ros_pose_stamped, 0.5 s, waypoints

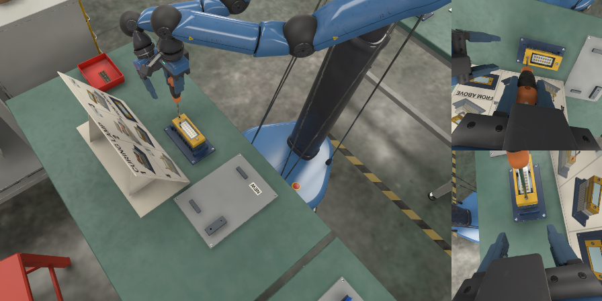R 511 -296 952, 0 57 -82, 100 0 0, 68. L 521 -202 1074, -1 -1 -100, 0 100 -1, 31. Base. Camera 844 347 1824, -35 -34 -88, -76 65 5
right_pose: {position: {x: 0.5115, y: -0.2959, z: 0.9524}, orientation: {x: -0.675, y: -0.674, z: -0.213, w: 0.211}}
right_gripper: {position: 0.0676}
left_pose: {position: {x: 0.5211, y: -0.2016, z: 1.0742}, orientation: {x: -0.001, y: -1.000, z: 0.005, w: 0.004}}
left_gripper: {position: 0.0309}
base: {forward: 0.0000, left: 0.0000, turn_left: 0.000}

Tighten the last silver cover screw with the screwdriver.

right_pose: {position: {x: 0.5123, y: -0.2964, z: 0.9517}, orientation: {x: -0.676, y: -0.674, z: -0.212, w: 0.211}}
left_pose: {position: {x: 0.5203, y: -0.2015, z: 1.0766}, orientation: {x: 0.015, y: -1.000, z: 0.002, w: 0.003}}
left_gripper: {position: 0.0005}
base: {forward: 0.0001, left: -0.0001, turn_left: 0.000}
